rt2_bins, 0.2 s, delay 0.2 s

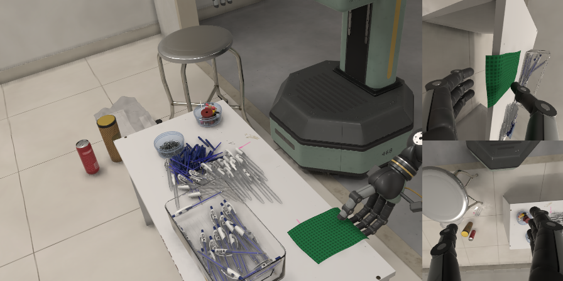R 442 -105 722, 0 0 -100, 0 100 0, 126, tips 0 -75 145, 23 74 147, 0 74 147, -23 74 147. L 486 648 402, 81 0 -58, 58 1 81, 68, tips 0 43 145, 23 -42 147, 0 -42 147, -23 -41 147. Camera 977 1178 1209, -26 -75 -61, -90 42 -14

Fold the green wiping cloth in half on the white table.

0 128 128 128 128 128 128 0 128 128 128 128 128 128 128 128 128 128 128 128 132 129 128 128 128 128 170 128 122 128 128 134 128 128 133 128 128 133 128
